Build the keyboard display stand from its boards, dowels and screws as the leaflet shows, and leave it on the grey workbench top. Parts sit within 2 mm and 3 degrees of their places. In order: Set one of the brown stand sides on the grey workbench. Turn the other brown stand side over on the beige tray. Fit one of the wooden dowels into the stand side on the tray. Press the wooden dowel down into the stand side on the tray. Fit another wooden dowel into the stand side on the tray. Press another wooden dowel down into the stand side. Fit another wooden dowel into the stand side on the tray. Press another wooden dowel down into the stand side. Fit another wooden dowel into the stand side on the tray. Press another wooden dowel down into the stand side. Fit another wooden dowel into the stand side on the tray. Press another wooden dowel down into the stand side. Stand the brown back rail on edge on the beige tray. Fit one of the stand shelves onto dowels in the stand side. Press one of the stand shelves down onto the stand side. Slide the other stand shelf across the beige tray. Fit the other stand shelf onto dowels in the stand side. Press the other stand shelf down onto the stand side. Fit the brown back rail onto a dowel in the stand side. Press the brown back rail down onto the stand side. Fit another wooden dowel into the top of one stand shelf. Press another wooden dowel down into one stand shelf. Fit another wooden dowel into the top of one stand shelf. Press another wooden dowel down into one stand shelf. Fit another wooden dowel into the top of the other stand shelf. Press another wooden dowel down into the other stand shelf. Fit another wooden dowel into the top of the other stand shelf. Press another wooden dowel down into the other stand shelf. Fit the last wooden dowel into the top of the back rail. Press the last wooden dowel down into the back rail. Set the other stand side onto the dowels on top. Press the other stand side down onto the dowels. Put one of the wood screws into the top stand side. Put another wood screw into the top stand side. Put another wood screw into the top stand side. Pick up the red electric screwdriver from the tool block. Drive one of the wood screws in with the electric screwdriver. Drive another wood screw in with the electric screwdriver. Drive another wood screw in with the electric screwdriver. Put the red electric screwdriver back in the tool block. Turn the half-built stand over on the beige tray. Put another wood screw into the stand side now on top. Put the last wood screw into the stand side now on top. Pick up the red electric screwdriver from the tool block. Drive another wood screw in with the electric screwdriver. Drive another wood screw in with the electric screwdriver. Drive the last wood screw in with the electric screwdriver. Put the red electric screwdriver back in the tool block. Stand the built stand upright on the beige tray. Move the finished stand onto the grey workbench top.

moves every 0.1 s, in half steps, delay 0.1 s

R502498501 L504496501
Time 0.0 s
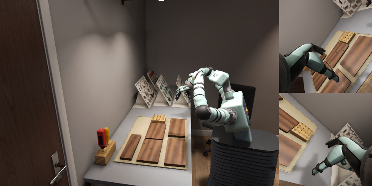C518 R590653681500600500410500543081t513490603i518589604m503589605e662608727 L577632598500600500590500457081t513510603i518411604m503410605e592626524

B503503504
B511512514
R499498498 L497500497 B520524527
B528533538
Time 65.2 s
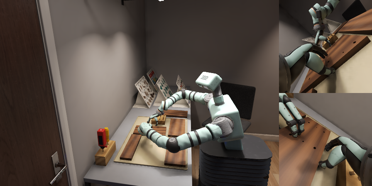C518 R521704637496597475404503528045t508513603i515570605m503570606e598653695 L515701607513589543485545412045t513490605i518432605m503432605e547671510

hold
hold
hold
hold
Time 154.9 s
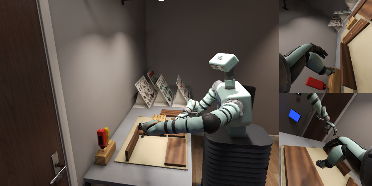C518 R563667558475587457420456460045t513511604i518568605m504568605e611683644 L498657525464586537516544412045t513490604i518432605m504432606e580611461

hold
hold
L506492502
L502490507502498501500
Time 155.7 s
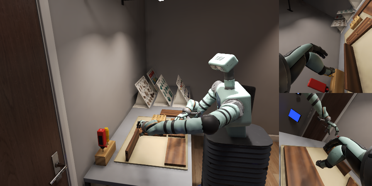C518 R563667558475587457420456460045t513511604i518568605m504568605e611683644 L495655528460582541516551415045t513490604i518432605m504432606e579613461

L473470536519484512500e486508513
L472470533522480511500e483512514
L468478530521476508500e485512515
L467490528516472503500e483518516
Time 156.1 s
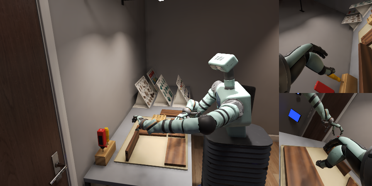C518 R563667558475587457420456460045t513511604i518568605m504568605e611683644 L487648537447570547524566429045t513490604i518432605m504432606e576615464

L470502525510470495500e485520515
L476520518504468487500e485522515
L485538516495470480500e482520518
L501558513485476473500e484520518
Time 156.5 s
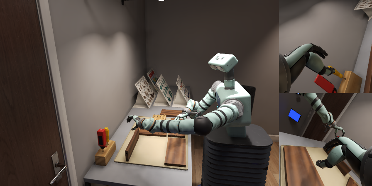C518 R563667558475587457420456460045t513511604i518568605m504568605e611683644 L481652540443573538543566438045t513490604i518432605m504432606e573618467

L520576510475484464500e484522518
L545590511467498457500e484524518
L569590514462514452500e487522517
L591580518463530450500e489522516
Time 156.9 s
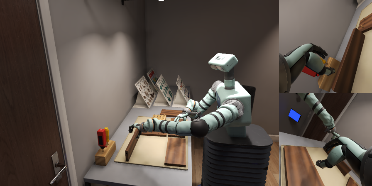C518 R563667558475587457420456460045t513511604i518568605m504568605e611683644 L490674542471594514562530428046t513490604i518432605m504432606e570623470

L608566523468544451500e492524514
L614546523478554454500e492524514
L612526522489558459500
L605510520498560464500
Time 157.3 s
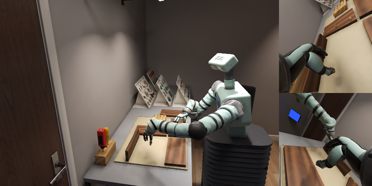C518 R563667558475587457420456460045t513511604i518568605m504568605e611683644 L512686545503600502539501408045t513490604i518432605m504432606e569627472

L591498518504556470500
L575492513507548477500
L557488510509540484500
L540488507508528488500
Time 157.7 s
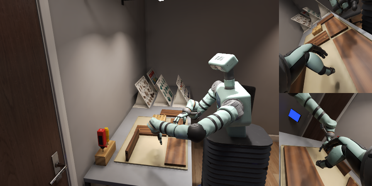C518 R563667558475587457420456460045t513511604i518568605m504568605e611683644 L532686549523597500496501400046t513490604i518432605m504432606e568631474

L524490505505516491500
L512494501
L504496501501502498500
hold
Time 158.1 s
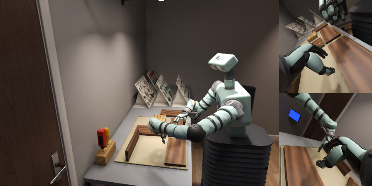C518 R563667558475587457420456460045t513511604i518568605m504568605e611683644 L536685549527596501488504401045t513490604i518432605m504432606e568632474

hold
hold
hold
Re488490511
Re462460539
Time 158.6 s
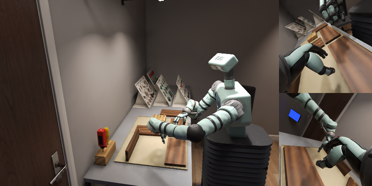C518 R563667558475587457420456460045t513511604i518568605m504568605e610682645 L535685549527596501488504401045t513490604i518432605m504432606e568632475

R502496501e442432558
R501496502500500500500e438416557
Re440410549
Re445404540
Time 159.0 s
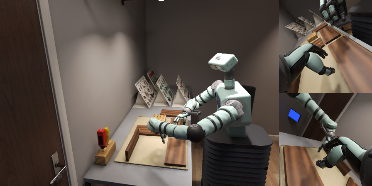C518 R563667558474587457420456460045t513511604i518568605m504568605e597666656 L535685549527596501488504401045t513490604i518432605m504432606e568632475

Re452404530
Re470434516
hold
R504496501500500500500
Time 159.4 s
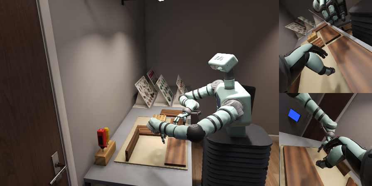C518 R563667558474587457420456460045t513511604i518568605m504568605e591652660 L535685549527596501488504401045t513490604i518432605m504432606e568632474

hold
hold
R511530478 L500512506500500506500t500501500i500499500m500499500
R520562454e508548457 L497528510500500508500t500502500i500498500m500498500
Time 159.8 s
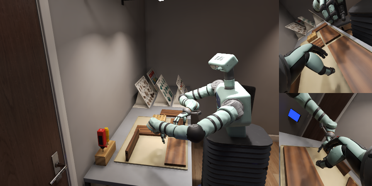C518 R563668557474587457420456460045t513511604i518568605m504568605e591652660 L535685549526596501488504401046t513490604i518432605m504432606e568632474

R522572444e511550449 L496532505498500506500
R522572444e515550448 L496532501499500502500
R524572445e519548447 L503530497501498498500i500499500
R523566450e520540452 L512526495502498494500
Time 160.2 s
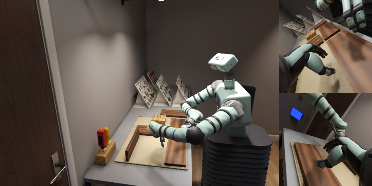C518 R568687543474587457419456460045t513511604i518568605m504568605e595666646 L534694550524597500488503401049t513491604i518430605m504430606e568637476

R515538469 L511514497
R507510492
hold
hold
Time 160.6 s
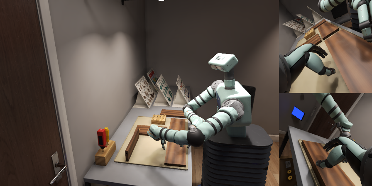C518 R570692539474587457420456460045t513511604i518568605m504568605e596669642 L535696549526597501489504401049t513492604i518430605m504430606e569638476

hold
hold
hold
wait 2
R499512502 L501510502
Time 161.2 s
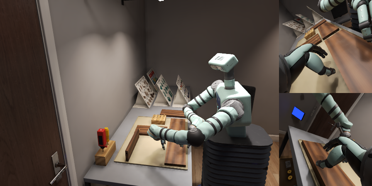C518 R570692539474587457420456460045t513511604i518568605m504568605e596669642 L535696549526597501489504401049t513492604i518430605m504430606e569638476

R495526503 L499524502499502498500
R498526501499500502500 L499526502
R499522502 L499522502
R501518502 L502520501
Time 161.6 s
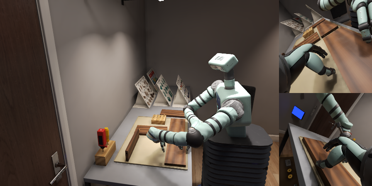C518 R569698539474586457420456460045t513511604i518568605m504568605e598671643 L535702549527596500488504401049t513492604i518430605m504430606e568641478

R501516502 L504516501
R498510501e494494500
R493502502e492490500
R493502504 L502498501
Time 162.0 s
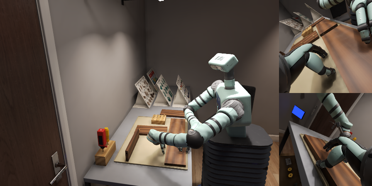C518 R568701540474586457420456460044t513511604i518568605m504568605e598671643 L535705549527596500488504401049t513492604i518430605m504430606e568643479

R493500504 L504498501
R493500502 L506498500
R493500502t497500500 L508498500m499499500
R491500504 L511498499
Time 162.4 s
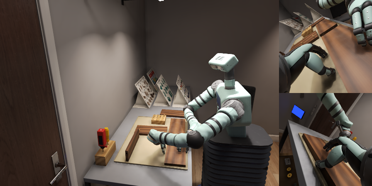C518 R566702540474586457420456460046t515509604i518568605m504568605e598671643 L536705549527596501488504401049t513492604i518430605m504430606e569643478

R486498504t496502500 L513498498
R486498504t495503500 L515498500
R486498506t494505500 L515498500
Rt492508500 L513498499t503501500
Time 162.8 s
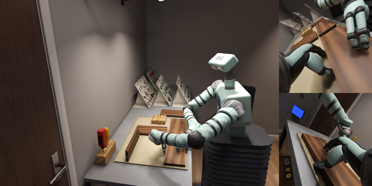C518 R564702540475586457419456460051t518505604i518568605m504568605e597670643 L537705549527596501488504401050t510491604i516430605m503429605e570643477

R493498504501500502500t492510500 Lt505501500i502500500
Rt491512500 Li504501501
Rt490513500 Lt507502501
Rt490515500 L510498501t508502501
R495490503t489516500 L510490501i505501500
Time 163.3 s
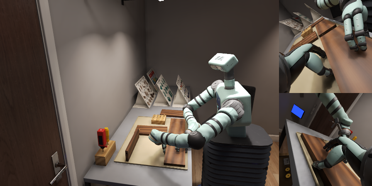C518 R564702540475587457419457460052t520503604i518568605m504568605e597670643 L537704549527596501489504401049t509491604i515429606m503429605e570643476

R494480505t488518499 L508480500t509502501i504501500
R491466510501498504500t488520499 L505468504500498500500t510502500i504501500
R486454521501496504500t487522498e477464522 L501456511500494500500i505501500
R473446544499490502500t487523498e469440549 L488450521501484498500t507500500i504501500m501501500
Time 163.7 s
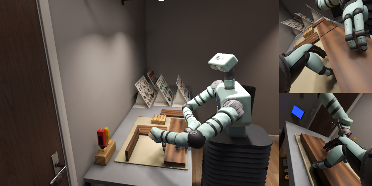C518 R563696542475587457420456459053t519502605i518568605m504568605e595666645 L536698549526597501491504400050t510492604i516429605m503429605e570640475

R460446566499486502500t486525497e470422575 L472448533501474498500t504491500i502506500m501504500
R451448577503484503500t486526496e475410580 L466450540501468498500t504486499i501510499m500506499
R451450577505482504500t486527496e480402575 L467454541504468499500t504490499i501508499m500503499
R453454570511482505500t485527495 L473458536512470501500t505496500i503506500
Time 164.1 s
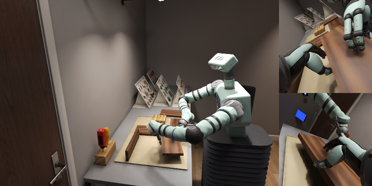C518 R556687554480587455424457451050t517505605i518568605m504568605e591654657 L528689556526596507512504401040t508484604i514430605m503433605e567636477

R456460558519484507500t486526494 L481464530518474503500t505502500i503504500m500498500
R460462551522488509500t486527494 L486468527524476505500t505504501i504503501e506504493
R461464547526488510500t487527493 L488472526526478505500t505505501i504503500m500498500
R462466545528488512500t488527493 L490472526527482506500t505506501i504502500
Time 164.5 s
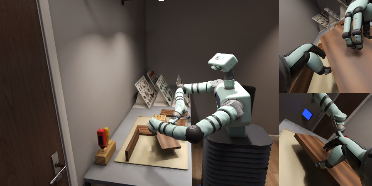C518 R548679568481593467433463436048t512508605i518568605m504568605e587627668 L520681563518594528534521408040t507483604i513429605m503432605e568635476

R462466545527488514500t489528493 L492474529527482508500
R464466544525488515500t490528493 L493474531526482510500
R464466544524486517500 L495474532528482510500t506505501i505502501m501499501
R464468544524486517500t491528493 L495474532526482512500
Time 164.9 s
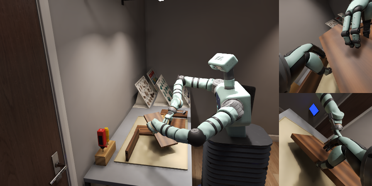C518 R541674578474595483442470424047t511509604i518568605m504568605e588610669 L515676569505587548546541421044t507486604i513428605m503431605e570639474

R463468541524486519500t492528493 L494472534525480514500
R465466542523486521500 L496472534525480514500
R465466542522486523500t493528493 L498474537525482515500
R465468542520486525500 L497472539524482517500
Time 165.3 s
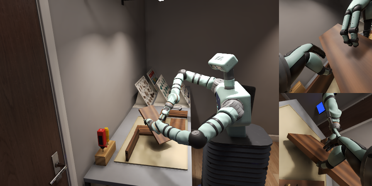C518 R535669587464593494451476416046t510510604i518568605m504568605e590600669 L511671573489578561553557437045t507487604i513428605m503430606e571640474

R465468542518484524500t494528494 L498470541524484517500e470446525
R467468542517484526500 L500468542522484519500e470456531
R467466541515484527500 L500470542519482520500
R466468540515482527500t495528494 L498472541519482522500
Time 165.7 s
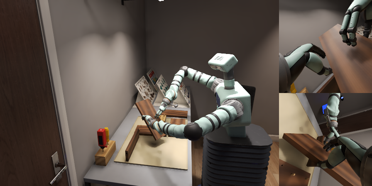C518 R527662599446584502466481408045t510510604i518568605m504568605e594594673 L506664581466562570553575459046t507487604i513428605m503430606e565631479

R466468538513482529500t496528494 L498472543519482522500
R467466536511482528500 L498472543517482521500
R466466538510482530500t497528494 L497472545516482523500
R466468538510480530500t497528494 L499472546516482525500
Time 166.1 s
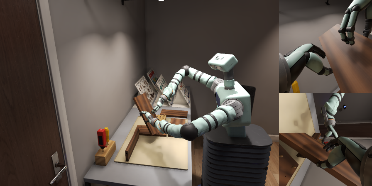C518 R520657607432574502478483404045t510510604i518568605m504568605e598594677 L502659586448548571546585476046t508488604i513428605m503430606e563635484

R469468537508480531500t498527494 L499472548514482525500
R467468536506480531500 L497472547511482526500
R467468536504478530500t498527494 L496470549511482526500
R467468534501478532500 L496472549511482526500e493530575
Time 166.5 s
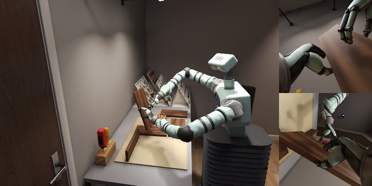C518 R512650619417555495497486401045t510510604i518568605m504568605e603602686 L498653595427527563531595495046t508488604i513428605m503430606e561645498

R467470534501478532500 L494474548509480528500
R468478532501476532500t498526495 L494482548508480529500
R468494532499476533500t499526495 L494496548506480529500
R466524532497476532500 L494526548504480528500
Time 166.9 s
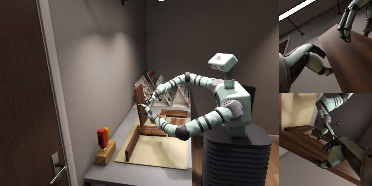C518 R504646628408535482515488402045t510510604i518568605m504568605e605616690 L494649602414507551511599506046t509488604i513428605m503430606e561652515

R469548528498476529500t499525495 L495550546505482526500
R482548513498484520500 L500548535501490517500
R495532496t500524495 L507530521498498508500
R500510485499496504500 L512512510
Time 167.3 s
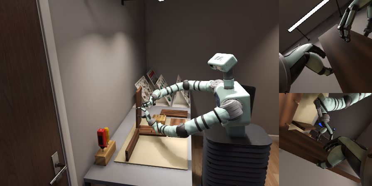C518 R499656635406522472526489404045t511511604i518568605m504568605e603629688 L491659608409495542498600509047t509489604i513429605m503430606e565658530

Rt500524496 L510498507
R503494482t500523496
hold
Rt500523496 L507496510
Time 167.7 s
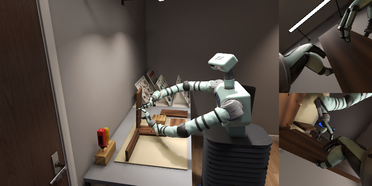C518 R500657634406521472526489404045t512511604i518568605m504568605e603632687 L492660607409494542498600510047t509489604i513429605m503430606e566659532

R503502484498496493500 L512500508495502494500
R507508481497496489500 L517504505495502488500
R506502481498496493500t500523496 L515500506
hold
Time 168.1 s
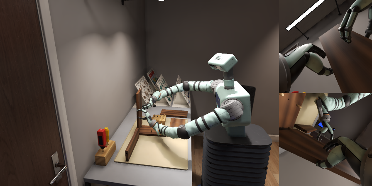C518 R500660634408526471526487404045t512510605i518568605m504568605e603631687 L493662607409500542504600508047t508489604i514429605m503430606e566660529

R503494484500498500500
L507494510
Rt499523496
R503490484
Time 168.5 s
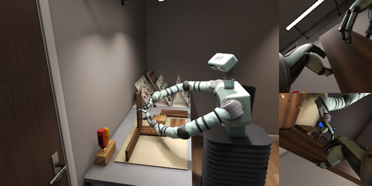C518 R500660634408527472525487404045t513510605i518568605m504568605e603631687 L493662607409500542504600508047t508489604i514429605m503430606e566660529

L510492507
Rt499522497 L510494507
R501494482 L508496507
R501498482 L508500509
R503498484 L508502509
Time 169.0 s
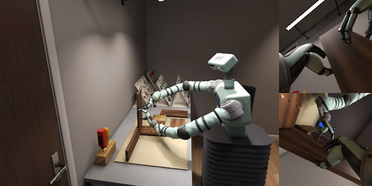C518 R500660634408527472525487404046t513509605i518568605m504568605e603632687 L494662607409500542504600508047t508489604i514429605m503430606e567661529

R502498486 L508500509
Rt498524496
L508496509
hold
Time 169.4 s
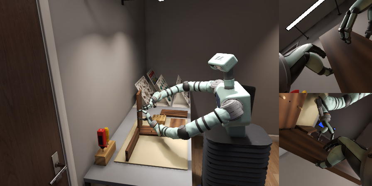C518 R500661634408527472525487404046t513509605i518568605m504568605e603632687 L494663607409500542504600508047t508489604i514429605m503430606e567661529

hold
hold
hold
Rt499524496
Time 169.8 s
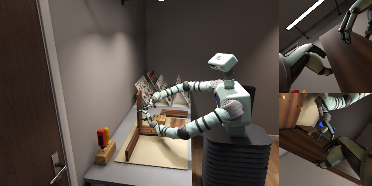C518 R500661634408527472525487404046t512510605i518568605m504568605e603632687 L494664607409500542504600508047t508489604i514429605m503430606e567661529

hold
hold
hold
Rt500524495
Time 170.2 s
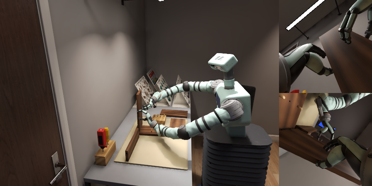C518 R500661634408527472525487404046t512510605i518568605m504568605e603632687 L494664607409500542504600508047t508489604i514429605m503430606e567661529

hold
R503496484
R503500484 L508500509
R503502484 L506504508
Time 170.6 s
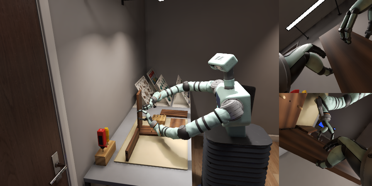C518 R500661634408527472525487404045t512510604i518568605m504568605e603632687 L494664607409500542503600508047t508489604i514428605m503430606e567661529

R503504484t501523496 L505506510
R500504485t502523496 L505506510
R500502485t504523496
hold
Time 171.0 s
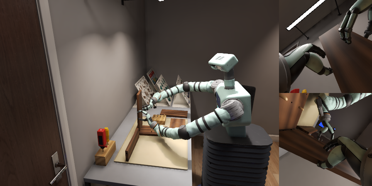C518 R500663634408526472525487404044t508511604i518568605m504568605e602633687 L494665607409499542503600508047t508487604i514425605m503430606e568662530

Rt506522497
Rt507522497
Rt507522497
Rt508522497
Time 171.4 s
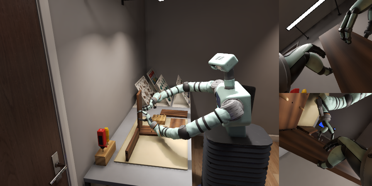C518 R500663634408526472525487404045t509511604i518568605m504568605e602633687 L494665607409500542503600508047t508487604i514425605m503430606e568662530

Rt508522497
Rt508522497
Rt509522497
hold
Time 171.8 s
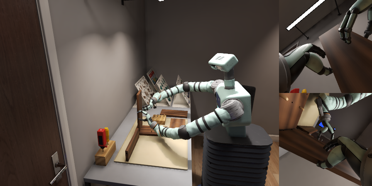C518 R500663634408526472525487404045t510510604i518568605m504568605e602633687 L494665607409500542503600508047t508487604i514425605m503430606e568662530

Rt509522497
hold
Rt509522497
hold
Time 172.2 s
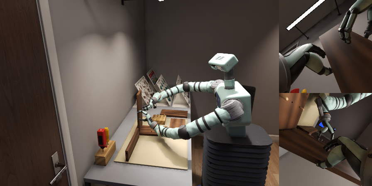C518 R500663634408526472525487404045t511510605i518568605m504568605e602633687 L494665607409500542503600508047t508487604i514425605m503430606e568662530

hold
Rt509522497
hold
hold
